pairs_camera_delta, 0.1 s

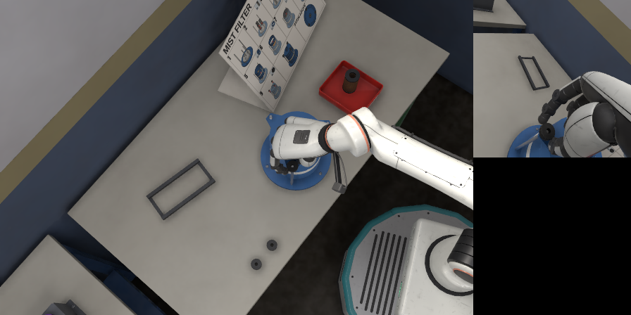R 144 18 1307, 9 31 95, -96 -22 16, 1, tips 3 51 176, 41 83 177, 9 63 99, -14 59 87, -30 57 79. Camera 2308, -9 -31 -95

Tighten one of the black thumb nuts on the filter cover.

position x=+0 y=+0 z=+0 grip=-1 thumb thumb_x=+9 thumb_y=+11 thumb_z=-1 index index_x=-6 index_y=-11 index_z=-2 middle middle_x=+0 middle_y=+0 middle_z=-1 ring ring_x=+0 ring_y=+0 ring_z=-1 little little_x=+0 little_y=+0 little_z=+0
